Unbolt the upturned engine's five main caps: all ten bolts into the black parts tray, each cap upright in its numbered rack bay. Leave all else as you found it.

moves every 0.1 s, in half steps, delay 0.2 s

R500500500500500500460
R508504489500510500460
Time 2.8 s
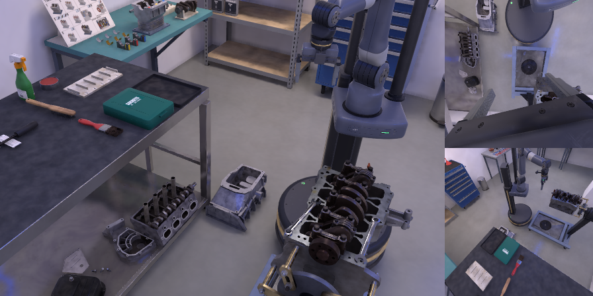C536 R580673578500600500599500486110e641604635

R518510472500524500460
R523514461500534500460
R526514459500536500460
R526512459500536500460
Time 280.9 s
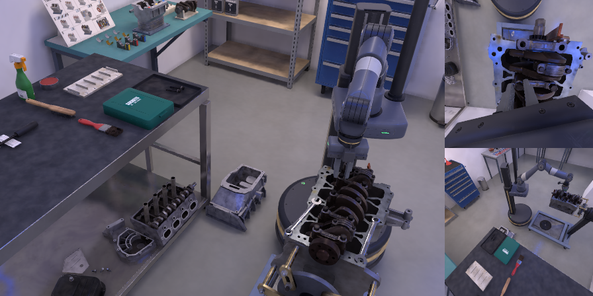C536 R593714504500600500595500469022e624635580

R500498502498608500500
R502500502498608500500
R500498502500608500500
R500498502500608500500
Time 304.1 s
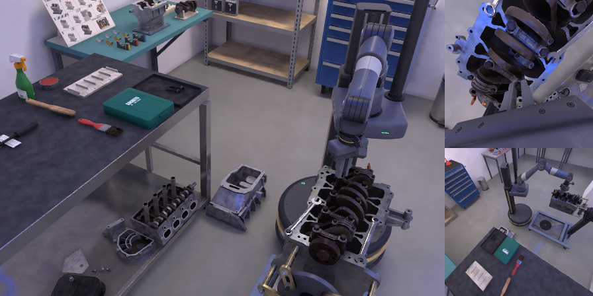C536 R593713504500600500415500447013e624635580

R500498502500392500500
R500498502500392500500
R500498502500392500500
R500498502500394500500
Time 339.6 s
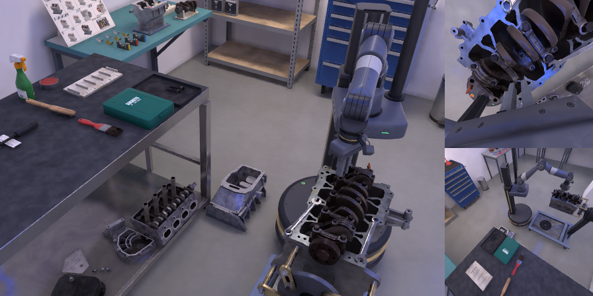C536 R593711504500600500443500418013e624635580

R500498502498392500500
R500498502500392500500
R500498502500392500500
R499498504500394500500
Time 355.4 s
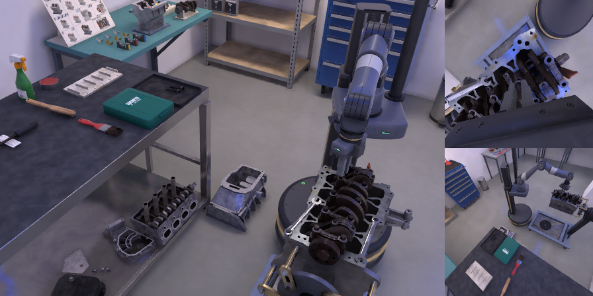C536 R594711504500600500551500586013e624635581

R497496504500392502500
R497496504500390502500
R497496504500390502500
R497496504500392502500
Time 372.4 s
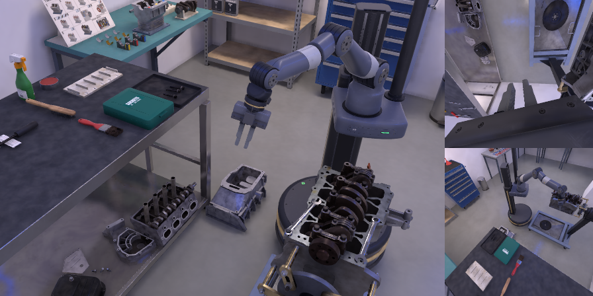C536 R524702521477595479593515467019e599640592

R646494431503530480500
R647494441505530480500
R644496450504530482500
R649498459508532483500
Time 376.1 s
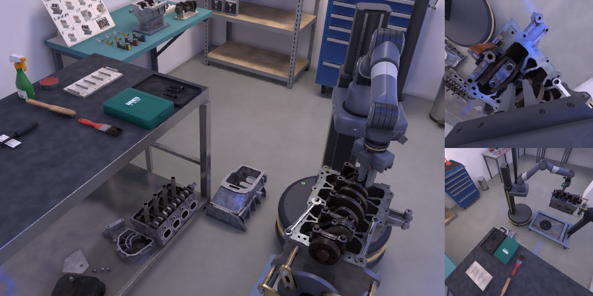C536 R609713496500600500557500417018e631637576

R413494545500468500500
R459502519500468502500
R498500502500478502500
hold
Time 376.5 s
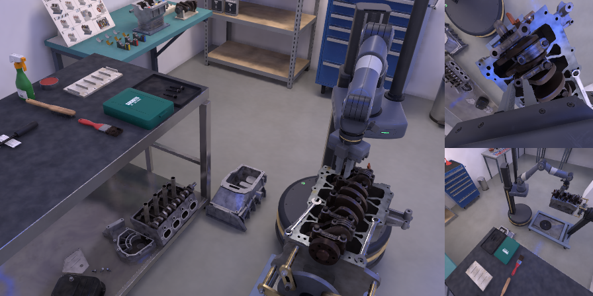C536 R593712504500600500574499433019e624635580

hold
hold
R521502493
R541506481
R552508477
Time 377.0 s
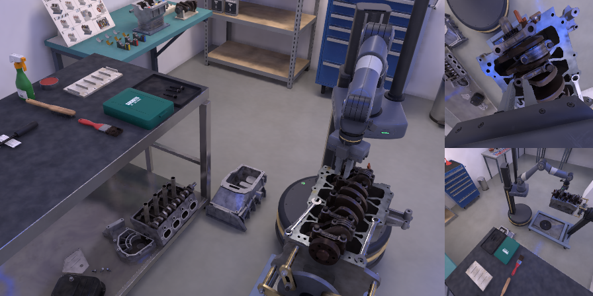C536 R595712503500600500575500434019e625635580

R552508477
R552508475
R547506478
R545508480
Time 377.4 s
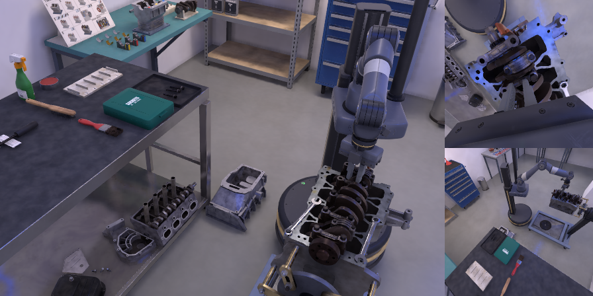C536 R604714498499600500575501434017e629637577

hold
hold
R514504498
R495498509
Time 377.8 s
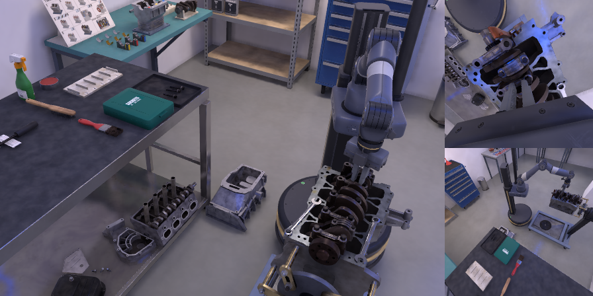C536 R604714498496600502574504433014e631638576

R495482509
R501470504
R508468499
hold
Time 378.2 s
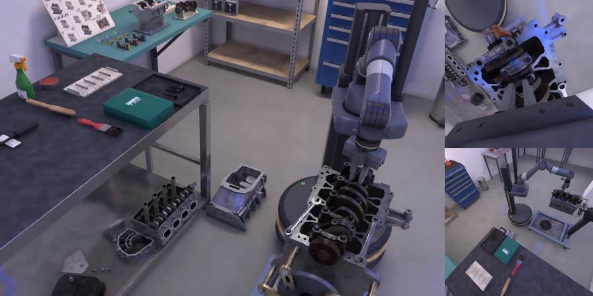C536 R604711499499600501575501434019e630636578

hold
hold
hold
hold
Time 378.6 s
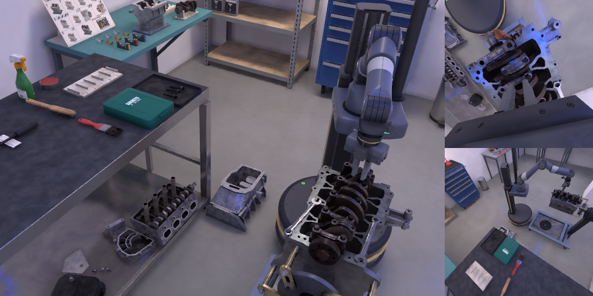C536 R604710499500600500575500434019e630635578

R508500497
R517500490
R524500487
R522500489
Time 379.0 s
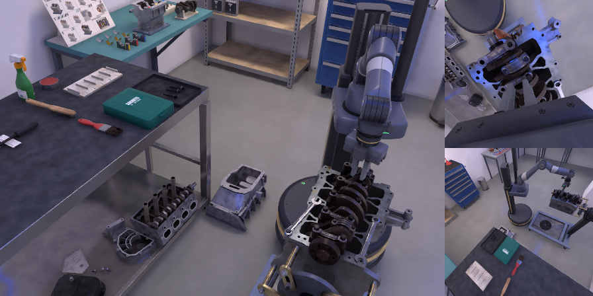C536 R605710498500600500575500434019e630636577

R513500496
hold
hold
R500498500
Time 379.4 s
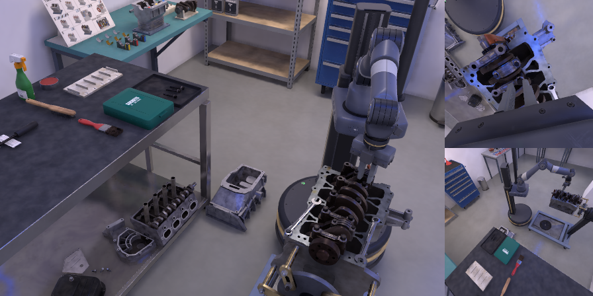C536 R609710496500600500575500434019e631637576

hold
hold
R502500502
R504502501
R504506501
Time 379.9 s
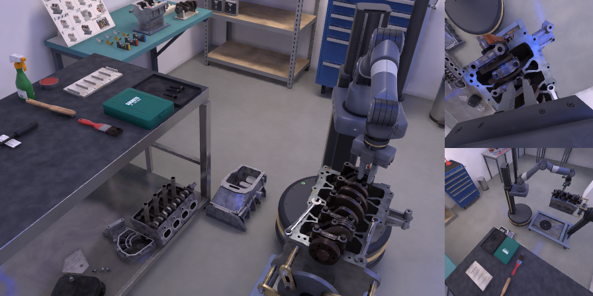C536 R609710496500600500575500434019e631637576

R502510500
R500512502
R499510504
R497510504
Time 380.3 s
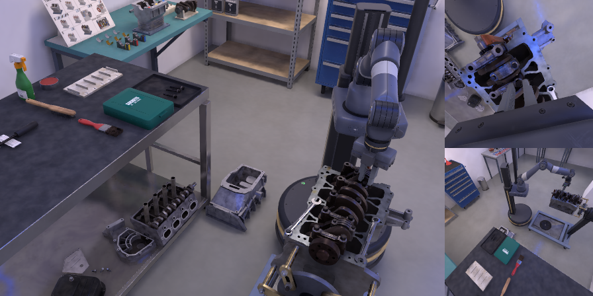C536 R610713495500600500575500434019e632637576

R498510502
R500508502
hold
hold
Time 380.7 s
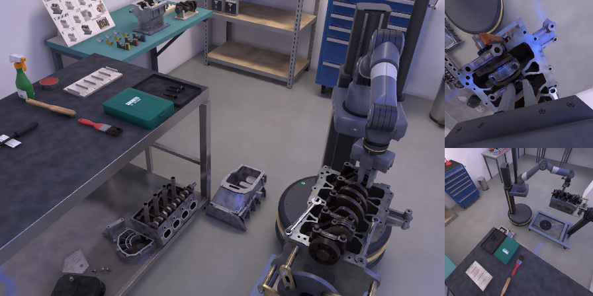C536 R609715495500600500575500434019e631638575

hold
hold
R502498502500500500481
hold
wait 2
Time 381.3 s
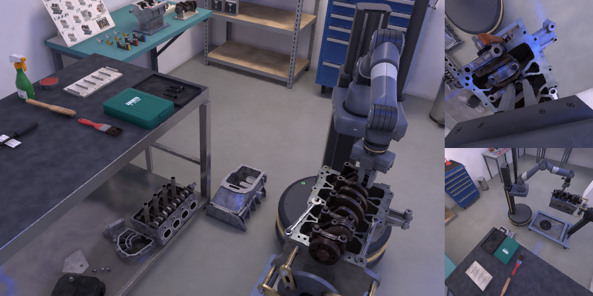C536 R610715495500600500575500434015e632638575

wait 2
R500498502500488500500
R500498502500476500500
R500498502500472500500
R500498502500472500500
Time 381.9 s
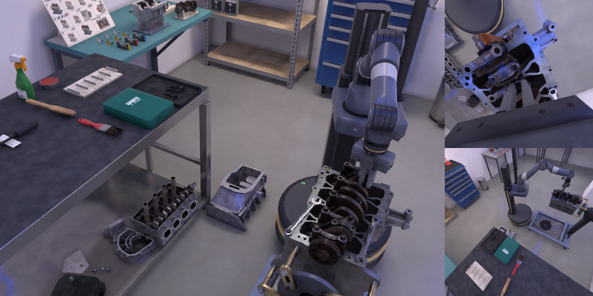C536 R610715495500600500579500438014e631638575

R500498502500470500500
R500498502500470500500
R500498502500472500500
R500498502500474500500
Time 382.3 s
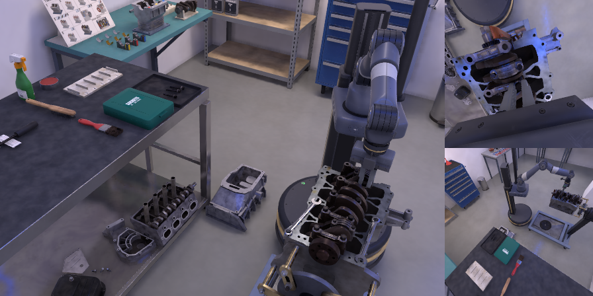C536 R609715495500600500590500457014e631638575

R500498502500484500500
hold
hold
R502498502500500500505
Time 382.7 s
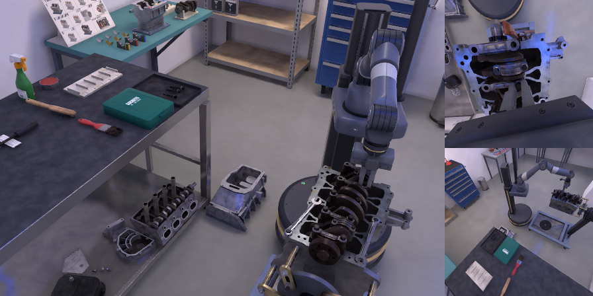C536 R609715495500600500596500470013e631638575

hold
hold
hold
R500496502
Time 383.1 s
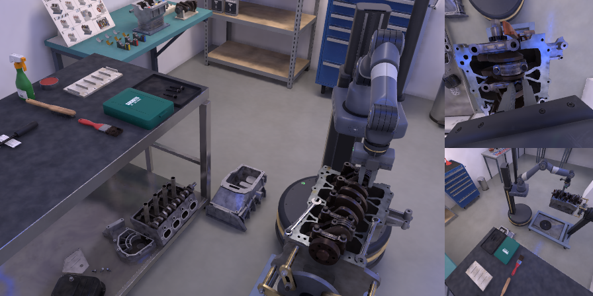C536 R610715495500600500596500470018e632638575

R499482504
R499470504500502500490
R500476502500516500500
R500490502500534500500
R500498502500562500500
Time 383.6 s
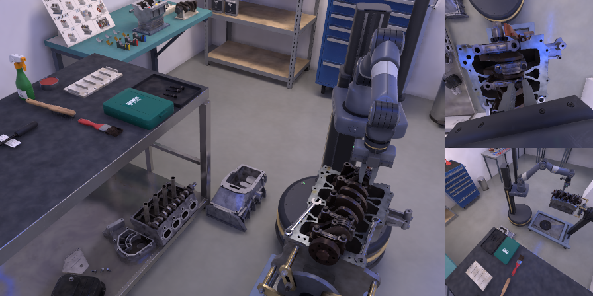C536 R610711496500600500595500469011e632637576

R500498502498588500500
R500498502498602500500
R500498502500604500500
R500500502500604500500
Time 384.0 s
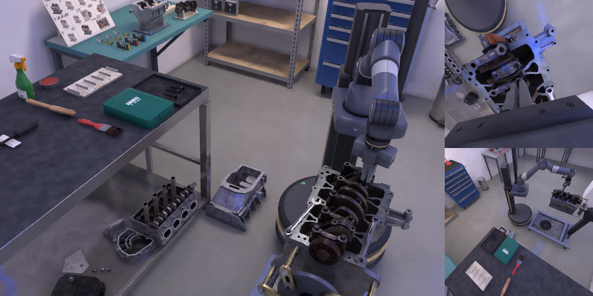C536 R610710496500600500567500426006e632637576

R500498502500604500500
R500498502498604500500
R500498502498604500500
R500498502500606500500
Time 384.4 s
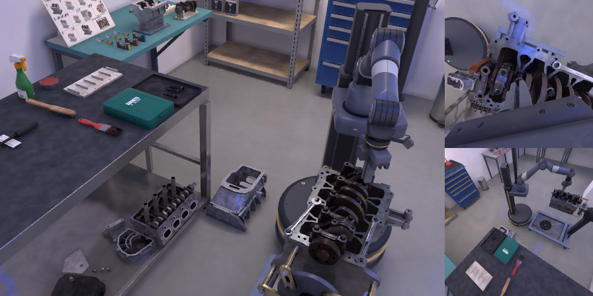C536 R610710495500600500486500401006e632637576

R500498502500604500500
R500498502500604500500
R502496502498604500500
R502498502498602500500
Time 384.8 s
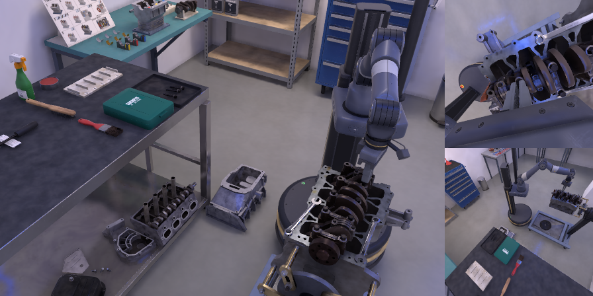C536 R610710496500600500420500440006e632637576

R500500502500596500500
R500506502500560500500
R500514502500522500500
R499518504
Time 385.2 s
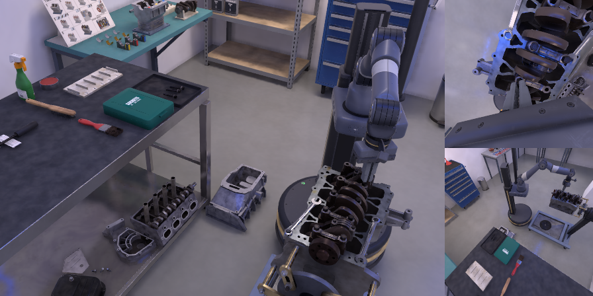C536 R610711495500600500400500499006e632637576

R499520504
R500514502
hold
hold
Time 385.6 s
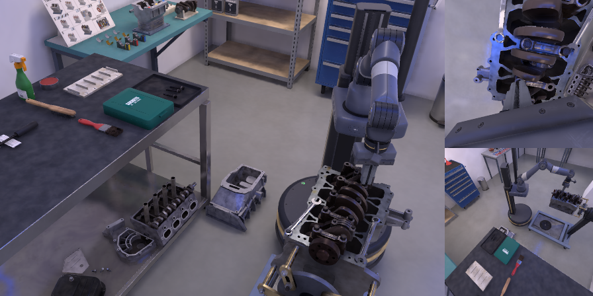C536 R610713496499600499400499501006e632637576

R500514502500484498500
R500514502500466498500
R500514502502446500500
R500514502502432500500
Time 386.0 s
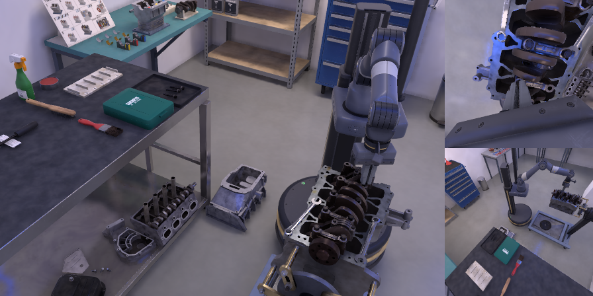C536 R610713496500600499401500485006e632637576

R500514502500424500500
R500514502500428500500
R500514502502454500500
hold
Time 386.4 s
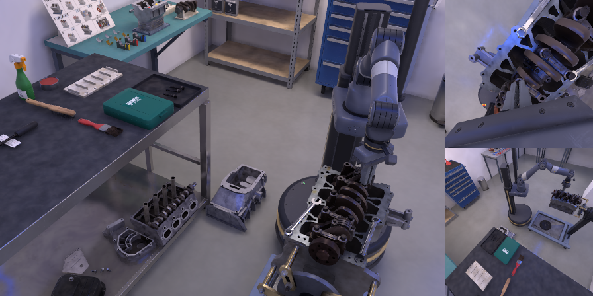C536 R609713496499600499421499439006e632637576

hold
hold
R500514500500484498500
R500514500500462498500
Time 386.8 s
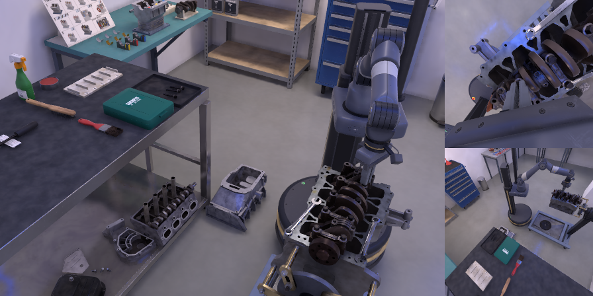C536 R609713496499600499423499437006e632637576

R500514500502432500500
R502514500502404500500
R502514500502388500500
R502514500500388498500
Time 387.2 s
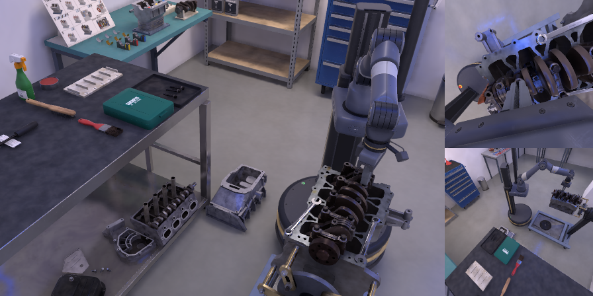C536 R609713496499600500460499408006e632637576

R504514501500388498500
R504514501502386500500
R504514501502384500500
R504514501502384500500
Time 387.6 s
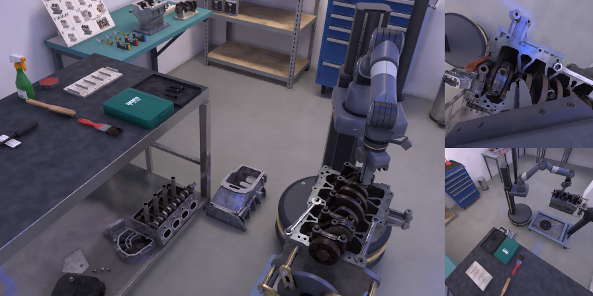C536 R609713495499600499550500413005e631637576

R504514503502388500500
R506514503502388500500
R506514503502386498500
R504514503502386498500
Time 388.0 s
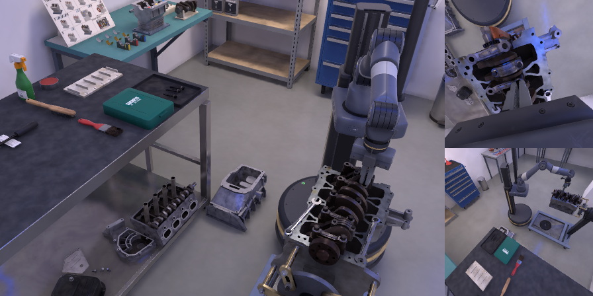C536 R609713495499600499598501478005e632637576

R503514504502388500500
R503514504502386500500
R503514504502386500500
R503514504502384500500
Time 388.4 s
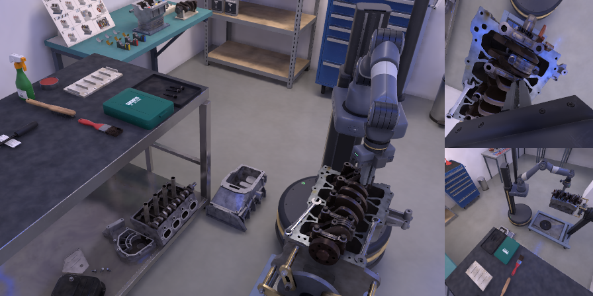C536 R609712495500600499588501548005e632638576

R503514506502386500500
R501514506502388500500
R501514506502386500500
R501514506502386500500
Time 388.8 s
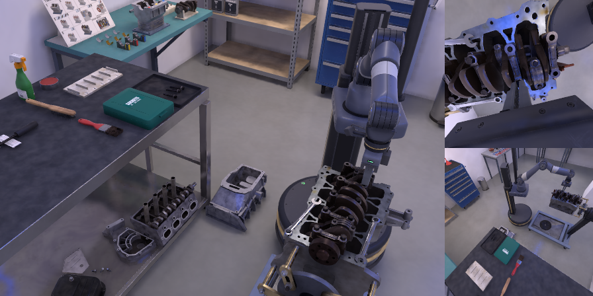C536 R610712495500600499523501597005e632637576

R501514506502388500500
R499514506502388500500
R499514504502388500500
R499514504502394500500
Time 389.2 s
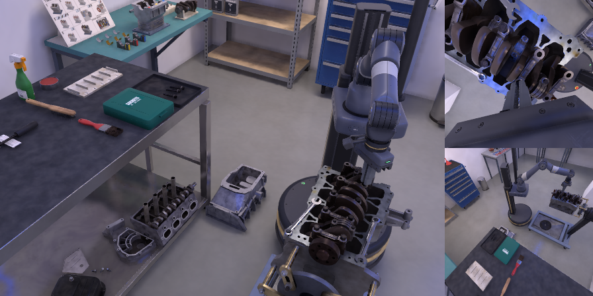C536 R610712495500600499444501583005e632637576

R497514504502432500500
hold
R498514502500494500500
hold
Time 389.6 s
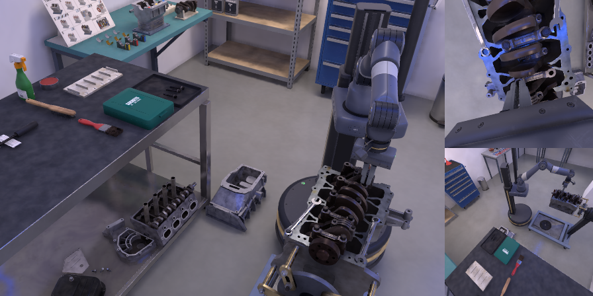C536 R610712495500600499411500546005e632637576

hold
R497502504
R497492504502502500500
R497490504502516500500
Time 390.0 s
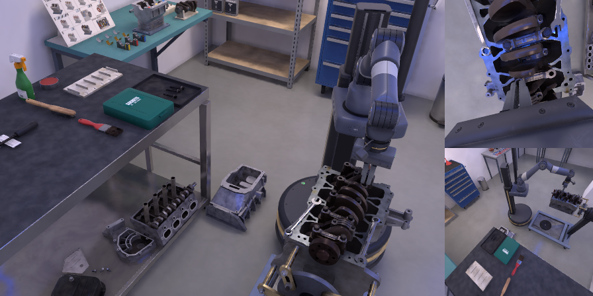C536 R610712495500600499411500545005e632637576

R500492502500534500500
R500496502498566500500
R500498502498594500500
R500498502500604500500
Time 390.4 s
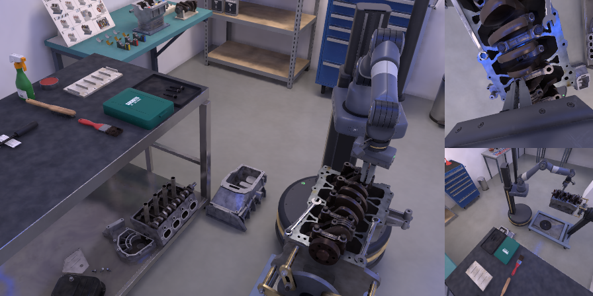C536 R609711496500600499433500575006e632637576

R502498502500608500500
R502498502500610500500
R501498504500608500500
R500500502500610500500
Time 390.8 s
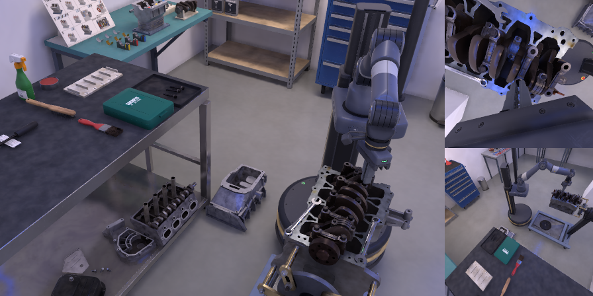C536 R610711496500600500507500600006e632637576

R500498502500612500500
R500498502500610500500
R500498502498610500500
R500500502498610500500
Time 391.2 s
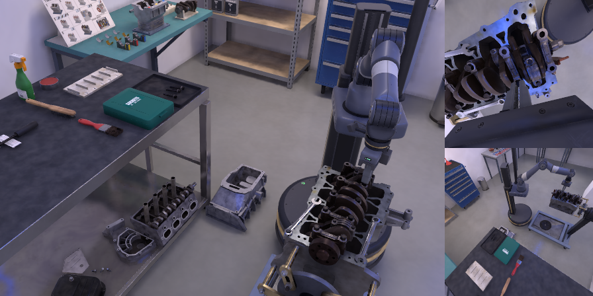C536 R610711496499600500571500570006e632637576

R500498502500608498500
R500498502500608498500
R500500502500612500500
R500498502500608500500
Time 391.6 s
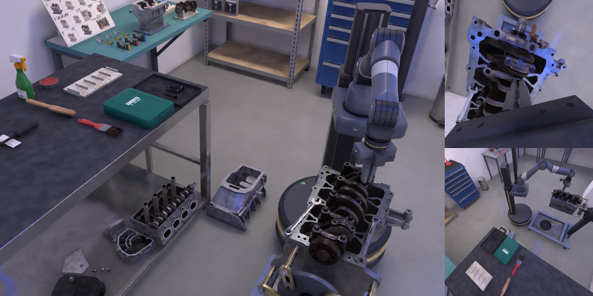C536 R610711495500600500600500495006e632637576

R500498502500608500500
R500498502500610500500
R500500502498610500500
R500500502498610500500
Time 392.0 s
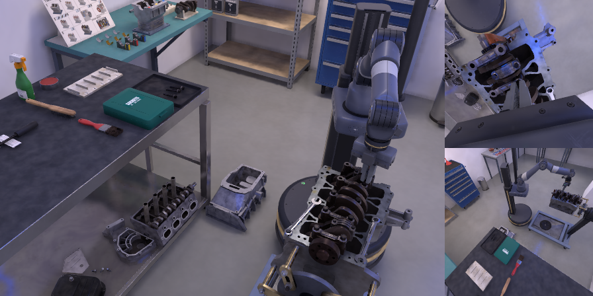C536 R610711496500600500565500424006e632637576

R500498502500610500500
R500498502500610500500
R502498502500610500500
R499498504500610500500
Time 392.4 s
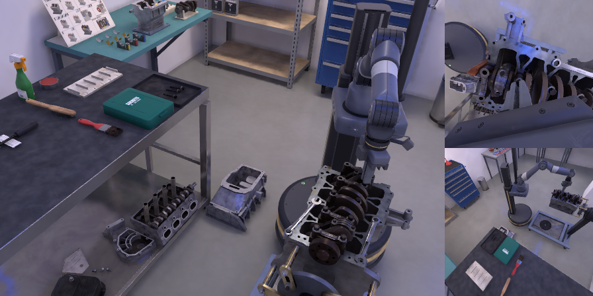C536 R610711495500600500479500402006e632637576

R500498502498612500500
R500498502498610500500
R500498502500608500500
R500498502500610500500
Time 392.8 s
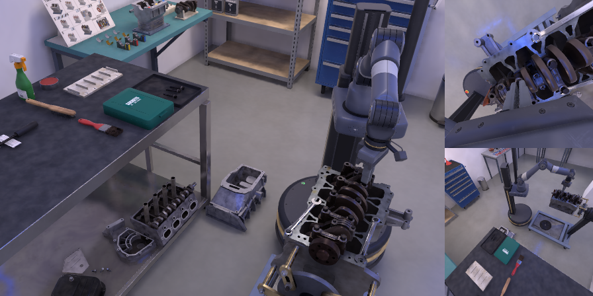C536 R610711495500600499420500440006e632637576

R500500502500602500500
R500502502500564500500
R500508502500522500500
R500512502
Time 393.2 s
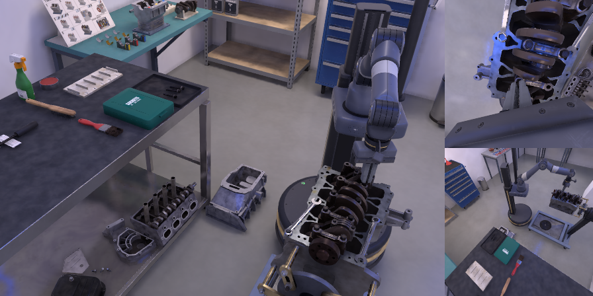C536 R609711496500600500400500504006e632637576

R500514502500500500500
R500512502
hold
hold
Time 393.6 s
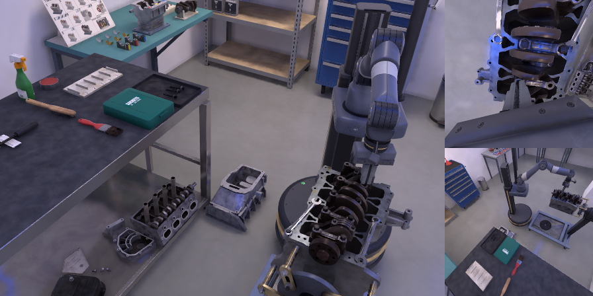C536 R609712495500600500400500506006e632637576

R500514502500484500500
R500514502500464500500
R500514502502432500500
R500514502502404500500
R500514502500392500500
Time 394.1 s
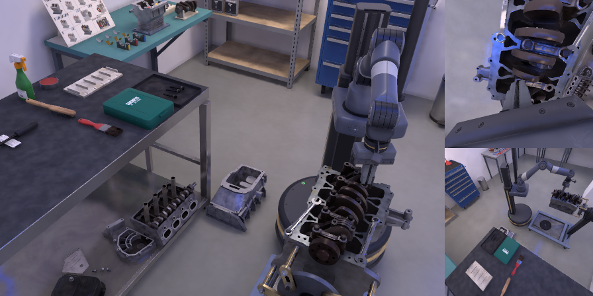C536 R609712495500600499401499488006e632637576

R500514502500388500500
R500514502502386500500
R502514502502390500500
R502514502502390500500
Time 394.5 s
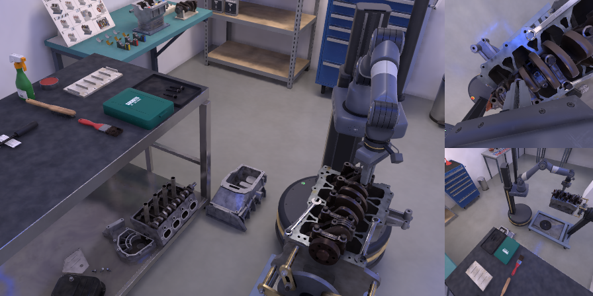C536 R609712495500600499448499415006e631637576

R502514502502388500500
R502514502502386500500
R504514503500390500500
R504514503500388500500
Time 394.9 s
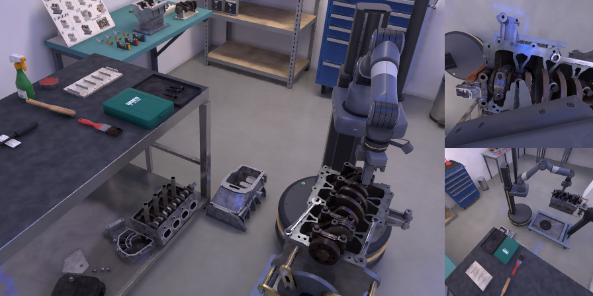C536 R609712495499600500516500401006e632637576

R503514504502388498500
R503514504502388498500
R503514504502388500500
R503514504502388500500
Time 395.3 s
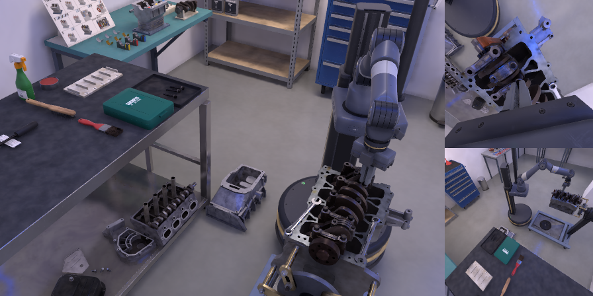C536 R609712495500600499583500444006e631637576

R503514504502388500500
R503514506502388500500
R503514506504388501500
R503514506504390501500
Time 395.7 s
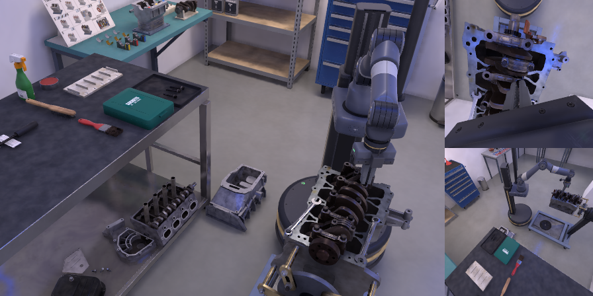C536 R609712495499600498594501533005e632637576

R503514506502388500500
R501514506502388500500
R501514506504386501500
R501514506504390501500
